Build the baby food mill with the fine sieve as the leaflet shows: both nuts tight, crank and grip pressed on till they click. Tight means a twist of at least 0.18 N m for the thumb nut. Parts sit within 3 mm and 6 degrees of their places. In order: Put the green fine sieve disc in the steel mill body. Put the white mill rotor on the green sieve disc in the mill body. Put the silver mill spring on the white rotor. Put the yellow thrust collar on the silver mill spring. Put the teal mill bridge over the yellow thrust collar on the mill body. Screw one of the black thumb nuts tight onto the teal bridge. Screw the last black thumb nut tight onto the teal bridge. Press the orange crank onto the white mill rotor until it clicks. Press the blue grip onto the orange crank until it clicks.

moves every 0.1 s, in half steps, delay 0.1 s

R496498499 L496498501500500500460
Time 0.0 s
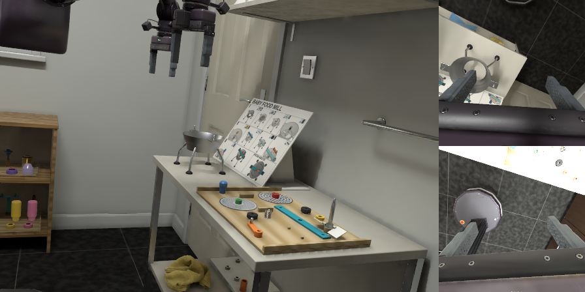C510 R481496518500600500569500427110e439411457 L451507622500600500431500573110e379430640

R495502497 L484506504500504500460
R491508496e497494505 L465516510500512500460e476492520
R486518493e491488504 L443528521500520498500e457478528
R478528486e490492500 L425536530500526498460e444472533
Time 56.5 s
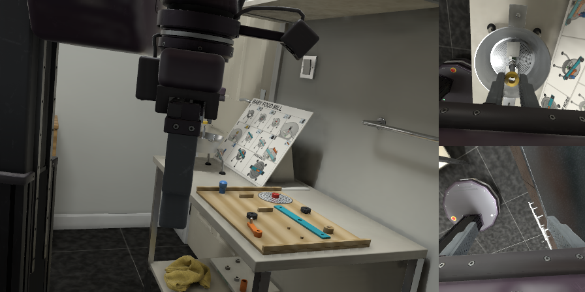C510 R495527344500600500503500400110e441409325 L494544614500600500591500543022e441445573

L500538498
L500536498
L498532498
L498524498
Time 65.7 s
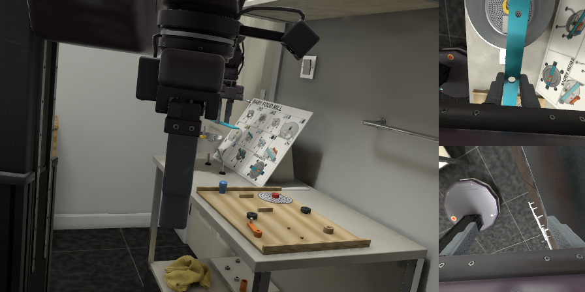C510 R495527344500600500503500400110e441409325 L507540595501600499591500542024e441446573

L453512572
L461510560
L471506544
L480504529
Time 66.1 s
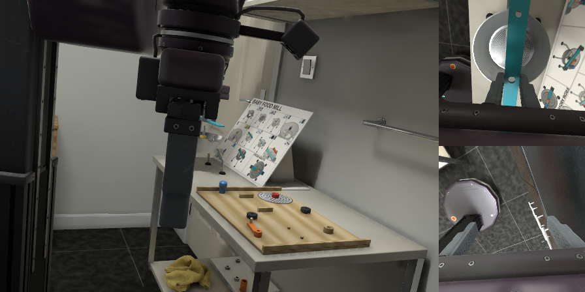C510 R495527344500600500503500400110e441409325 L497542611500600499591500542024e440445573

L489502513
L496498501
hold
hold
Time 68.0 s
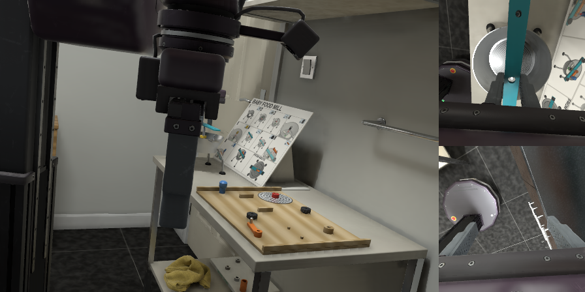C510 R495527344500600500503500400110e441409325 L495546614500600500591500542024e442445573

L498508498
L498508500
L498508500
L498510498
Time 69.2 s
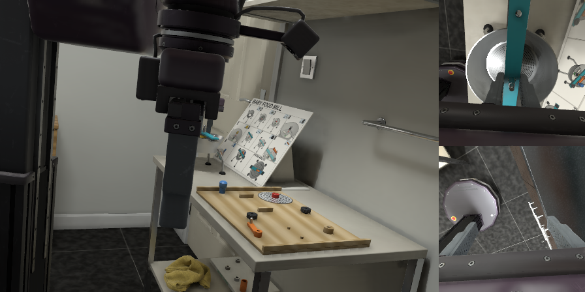C510 R495527344500600500503500400110e441409325 L494554615500600500591500543024e445446574

hold
hold
L500498498500500500515
L500498498500500500510
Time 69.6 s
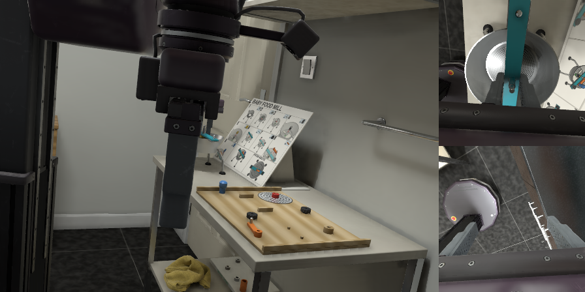C510 R495527344500600500503500400110e441409325 L494555615500600500591500543024e445446574

hold
hold
L498498498
hold
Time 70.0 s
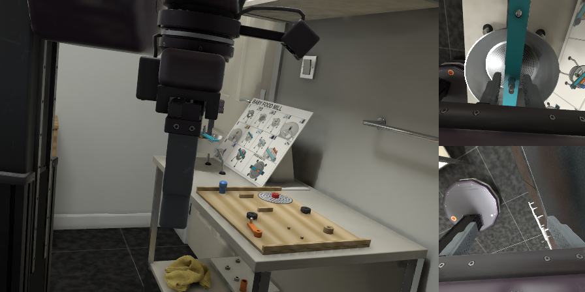C510 R495527344500600500503500400110e441409325 L494555615500600500591500543034e446447574

L498486498500500498500
L499462494
L506446474
L517450441e470494495
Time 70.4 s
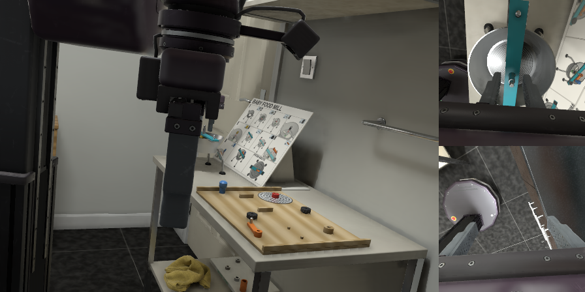C510 R495527344500600500503500400110e441409325 L495549614500600500590500543034e443445573

L525464412500500500508e472498494
L528480399e481500496
L528494399
L530508399
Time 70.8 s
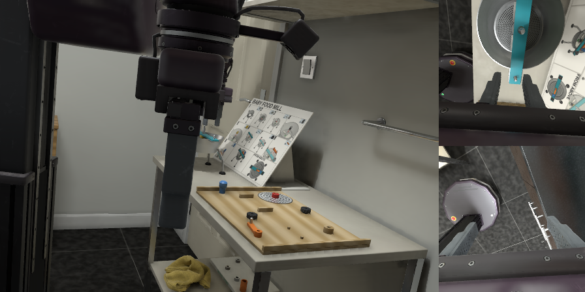C510 R495527343500600500503500400110e441409325 L500543598500600500591499542034e437444572

L528520399
L529526401
L529530401
L527530402
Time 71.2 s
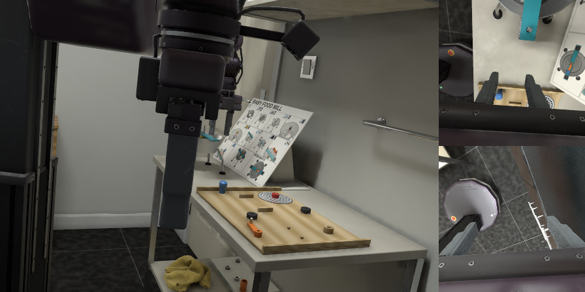C510 R495527344500600500503500400110e441409325 L507547576500600500590499543042e441445573

L529530401
L528530399
L529530401
L529530403
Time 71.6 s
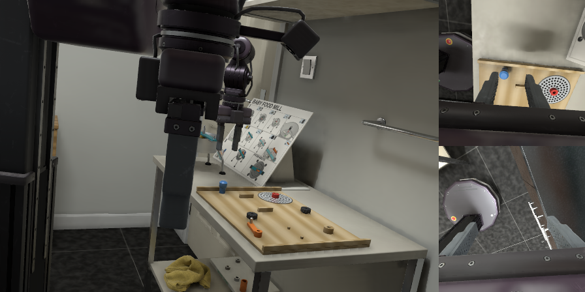C510 R495527343500600500503500400110e441409325 L515555551500600500590500543042e452449574

L529532401
L527532402e585530485
L529530403e589532475
L531528403
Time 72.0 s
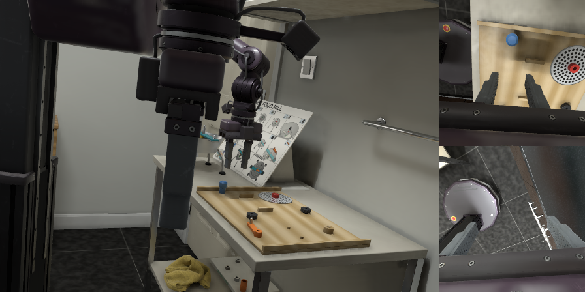C510 R495527343500600500503500400110e441409325 L522562529500600500591500543042e470457572

L527530402
L527530405
L525528412
L520524426
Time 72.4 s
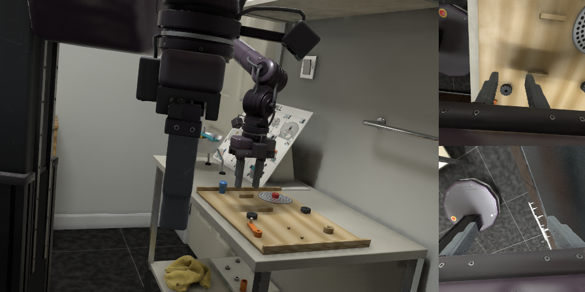C510 R495527343500600500503500400110e441409325 L529569508500600500590500543042e489466564

L515516441
L511512458e534512470
L507508476
hold
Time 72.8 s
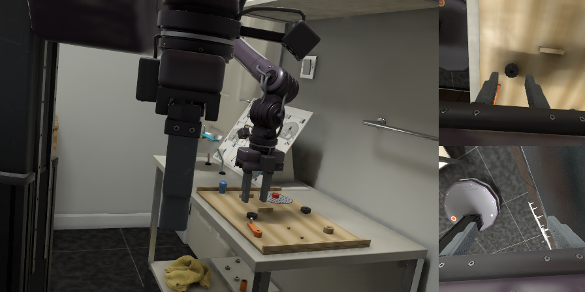C510 R495527343500600500503500400110e441409325 L533573496500600500590500543042e500471555

hold
L498498500
L498498500
L498504502
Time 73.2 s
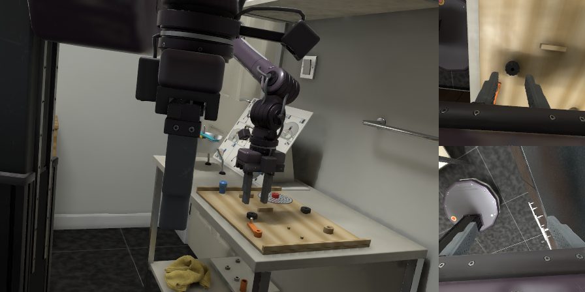C510 R495527343500600500503500400110e441409325 L533573495500600500591500543042e501472554

L497516507498500500500
L497526507
L497532505
L498532502
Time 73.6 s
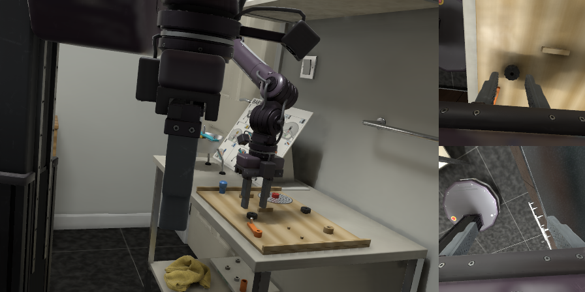C510 R495527343500600500503500400110e441409325 L533578496500600499590500543042e500473554

L498528500
L498518500
hold
hold
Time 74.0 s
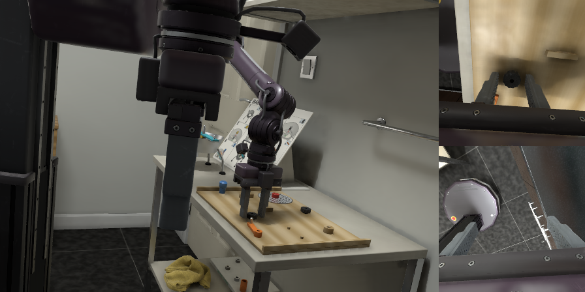C510 R495527343500600500503500400110e441409325 L533583496500600499591500542042e500476552

L498500502500500500480
hold
hold
hold
hold
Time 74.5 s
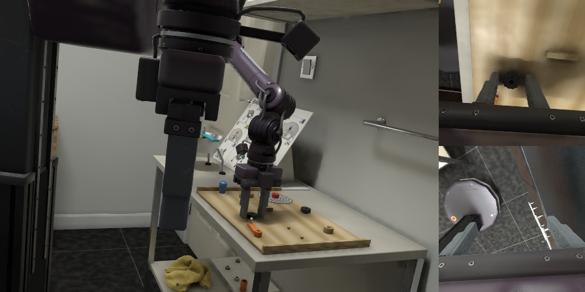C510 R495527343500600500503500400110e441409325 L533583496500600499591500542033e500476552

hold
hold
L498498500500500500495
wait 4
L498500502
hold
hold
L498500502
hold
hold
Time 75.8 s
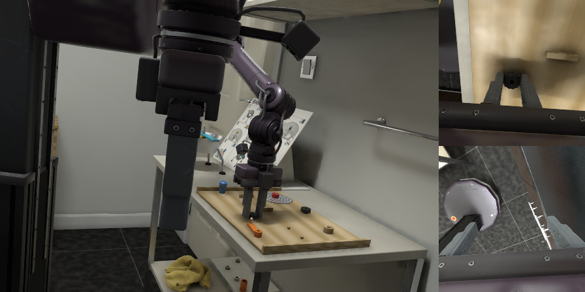C510 R495527343500600500503500400110e441409325 L533583497500600500591500542026e500476552

L495474507500498498500
L493448516500492498500
L484444545500478500500
L474450576500462502500
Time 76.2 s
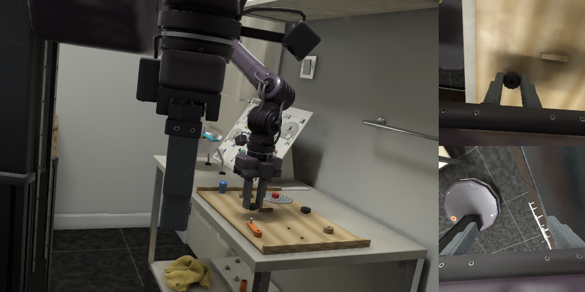C510 R495527343500600500503500400110e441409325 L532576499501600499588499547026e498473555

L468458592500454500500
L467464596500452500500
L467468596500452500500
L467466596500452500500
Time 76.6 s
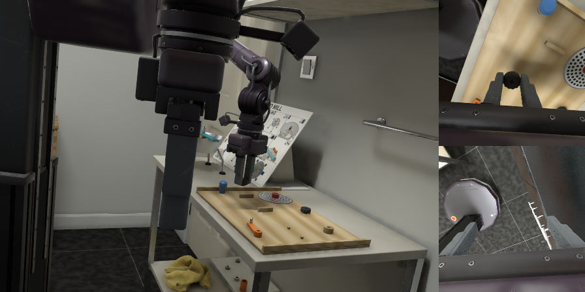C510 R495527343500600500503500400110e441409325 L525567519501600500567500575026e482465567

L467466596498450502500
L469466595498452502500
L469466595500452500500
L467466596502452500500
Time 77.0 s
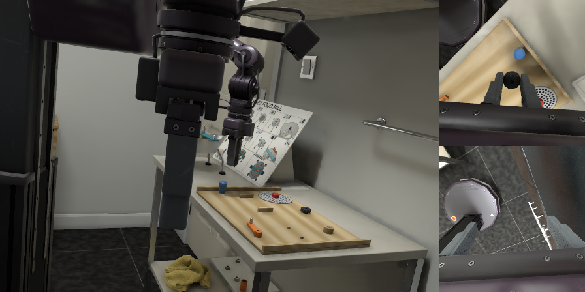C510 R495527343500600500503500400110e441409325 L518559541500600499534501594026e464455573

L467466596500452500500
L466464594500450500500
L466466594500450500500e442480497
L469466595500452500500
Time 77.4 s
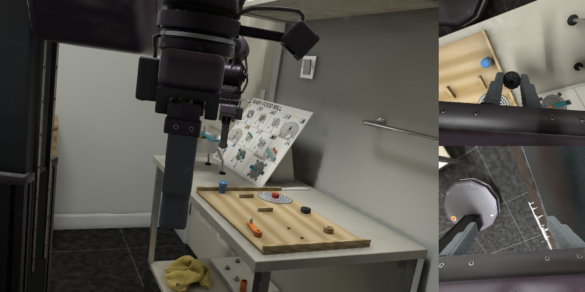C510 R495527343500600500503500400110e441409325 L510552562501600500497500600026e448447574

L468466594500452500500
L466466594500452502500
L467468596500452502500
L467472596500450500500
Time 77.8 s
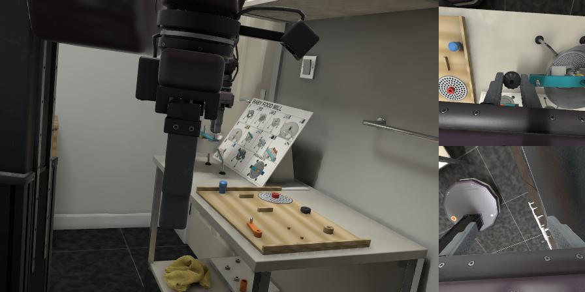C510 R495527344500600500503500400110e441409325 L504545580500600499465501594026e438443572

L467474596500450500500
L465478598500450500500e494506499
L465484598500450500500
L467490598502450500500
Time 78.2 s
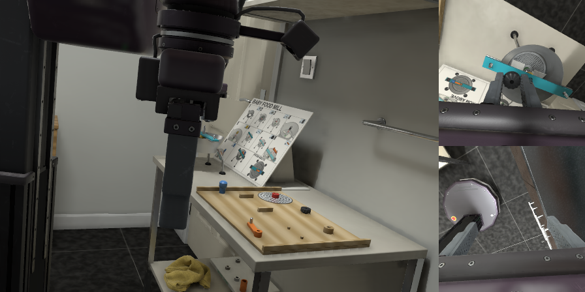C510 R495527344500600500503500400110e441410325 L495540605501600499428501570026e435443571

L467500596502450502500
L468508592500452502500
L471510580500458500500
L476510567502466500500
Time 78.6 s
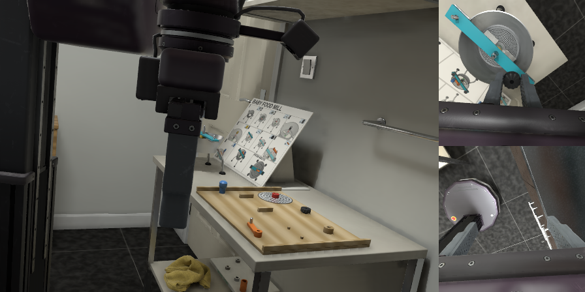C510 R495527344500600500503500400110e441410325 L488540626500600498408501538026e442445573

L480508548502474502500
L486504530502482502500
L493500514502492500500
L497498503
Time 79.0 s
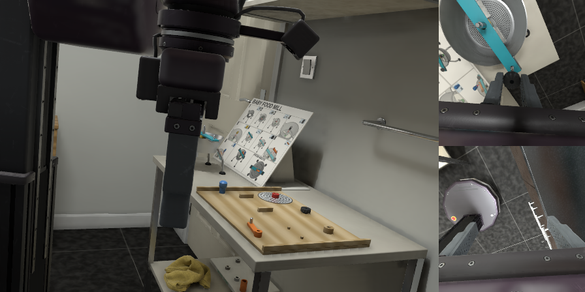C510 R495527344500600500503500400110e441409325 L485542636500600499402500522026e451449574

hold
hold
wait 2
L499498496
hold
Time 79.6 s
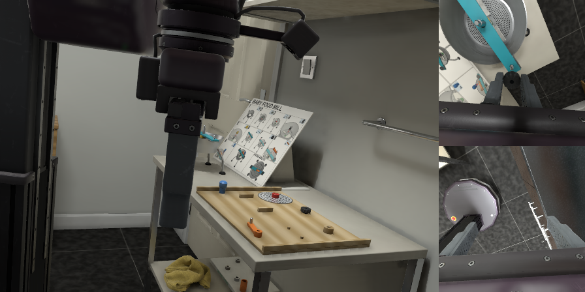C510 R495527344500600500503500400110e441409325 L485542636500600500402501522026e451449574

hold
hold
L497500497
L497504497
L497508497
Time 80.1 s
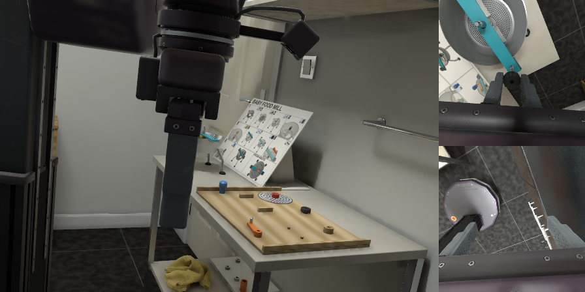C510 R495527344500600500503500400110e441409325 L485543635500600500402501522026e451449574

L499508496
L497508497
L497508497
L497508497
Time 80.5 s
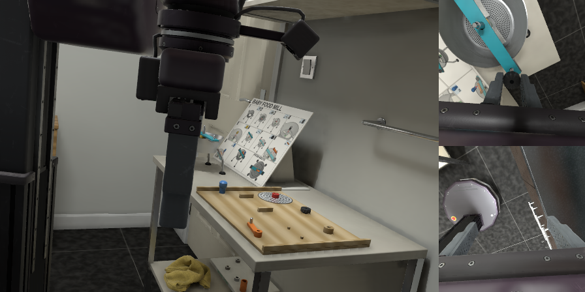C510 R495527344500600500503500400110e441409325 L485545635500600500402501522026e451449574

L497510497
L499510496
L499508496
L500508498
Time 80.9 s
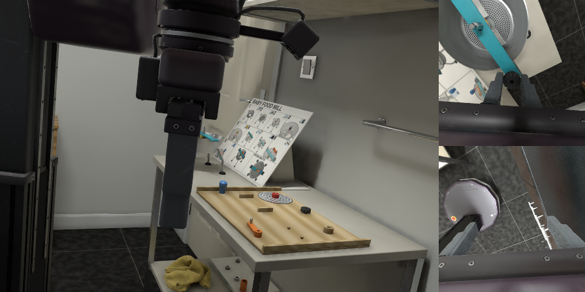C510 R495527344500600500503500400110e441409325 L485548635500600500402501522026e451449574

L498508498
L498508498
L498510498
L500510498
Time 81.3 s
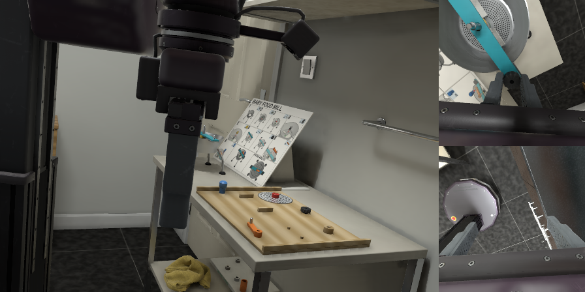C510 R495527344500600500503500400110e441409325 L485550635500600500402501522026e452450574

L498508498
hold
hold
L500498498502544500500
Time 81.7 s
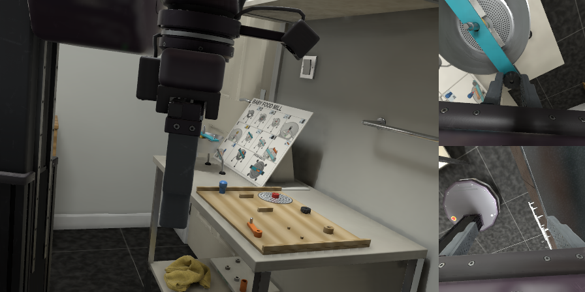C510 R495527344500600500503500400110e441409325 L485552635500600500402500522026e453450574

L500498498502588500500
L500498498500604500500
L500498498500604500500
L500498498502604500500
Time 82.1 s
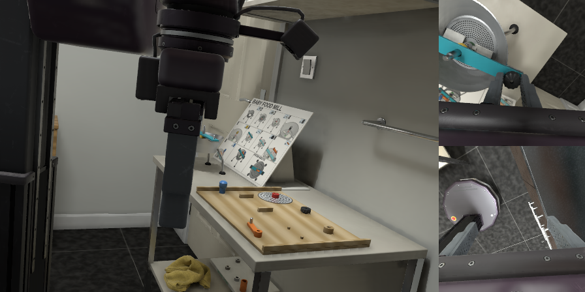C510 R495527344500600500503500400110e441409325 L485552635500600500434500575026e453450574

L500498498502606498500
L499498496500606498500
L499498496500606500500
L499498496502604500500
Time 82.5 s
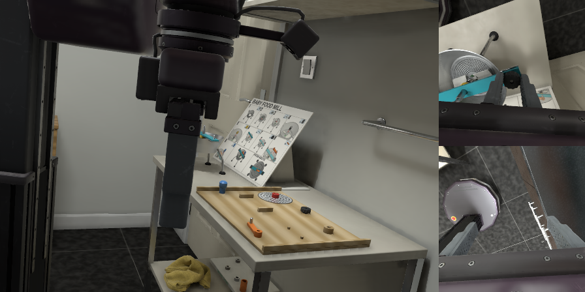C510 R495527344500600500503500400110e441410325 L485552635501600500509500600026e453450574

L501498496502604498500
L501498496500606498500
L501498496500606500500
L499498496502606500500
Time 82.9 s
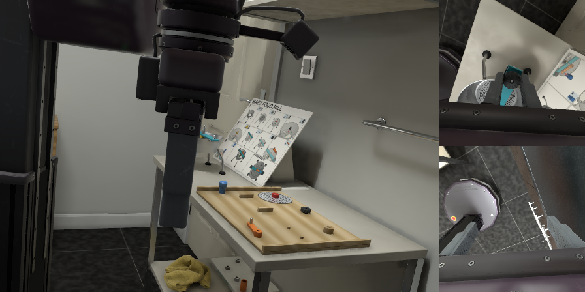C510 R495527344500600500503500400110e441410325 L485552635501600500571500570026e453450574

L499498494500606498500
L499498494500606498500
L499498494500604498500
L499498494500604498500
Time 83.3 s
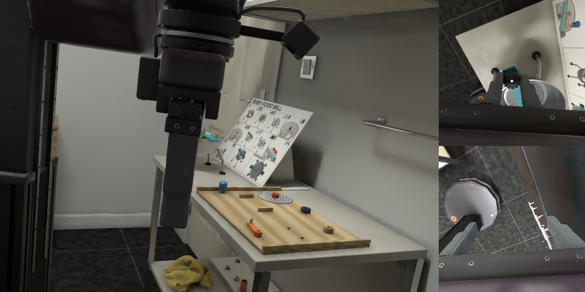C510 R495527344500600500503500400110e441410325 L485552635501600499600499496026e453450574

L499498494500606498500
L499500494500606498500
L499500494500604500500
L499500494500604500500
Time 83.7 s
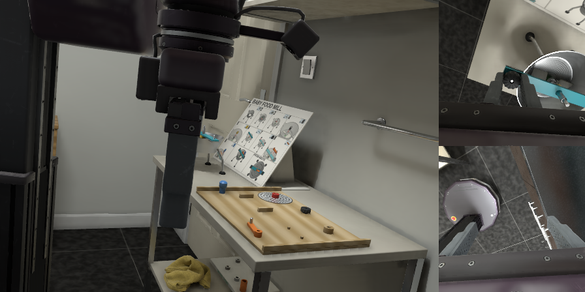C510 R495527344500600500503500400110e441409325 L485552635500600499566499425026e454450574

L499500494500606498500
L497500495500606500500
L497500497500598500515
L497500497498560500508
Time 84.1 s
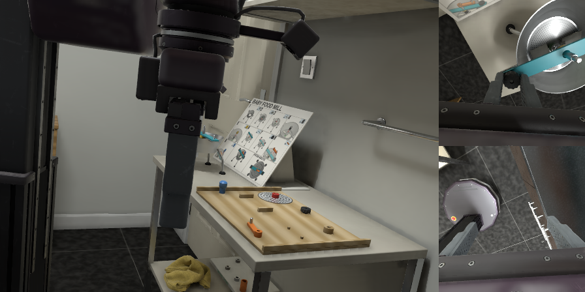C510 R495527344500600500503500400110e441409325 L485552635500600500483500402026e454449574

hold
L497500497500502500500
hold
hold
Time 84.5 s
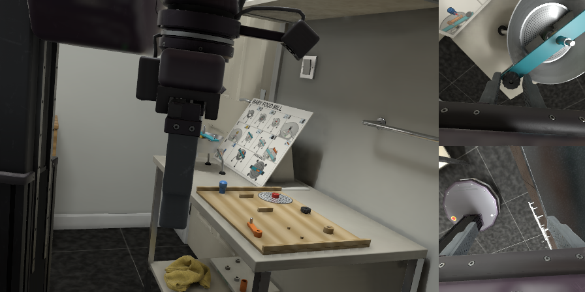C510 R495527344500600500503500400110e441409325 L485552635500600499466499406034e454450574

L500496498500492500500
L499496496500458500500
L497498497500420500500
L498498498500402500500
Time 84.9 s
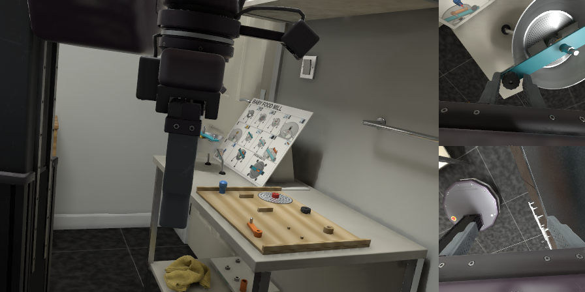C510 R495527344500600500503500400110e441409325 L485552635500600499488499401034e454450574

L498498498500398500500
L498498498500398500500
L498496498500398500500
L500496498500398500500
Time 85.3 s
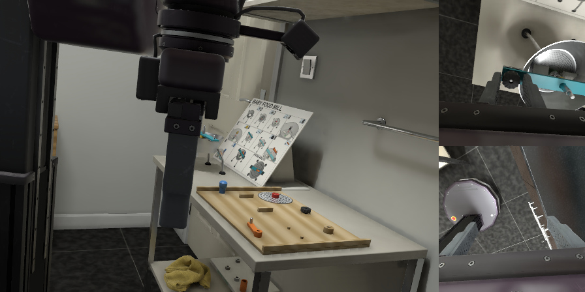C510 R495527344500600500503500400110e441409325 L485552635500600499561499421034e454450574

L500498498500400500500
L498498498500400500500
L498498498500400500500
L498498498500398500500
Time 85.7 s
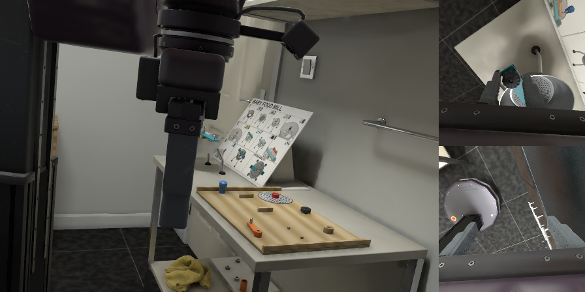C510 R495527344500600500503500400110e441409325 L485552635501600499597499477034e454449574

L498498498500398502500
L498496498498398502500
Re502500498 L499498496498400500500e498508500
L499498496500400500500
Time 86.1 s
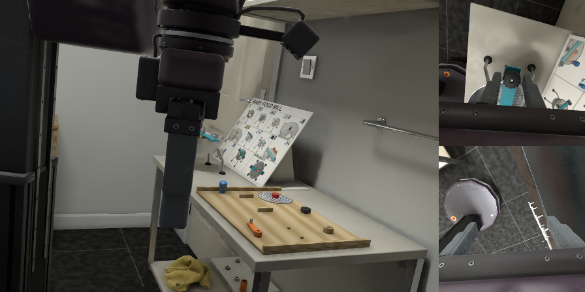C510 R495527344500600500503500400110e441409325 L485552635501600499581500559034e454450574

L500498498500388500500
L496498499500394500500
L495498497500398500500
L498498498500398500500
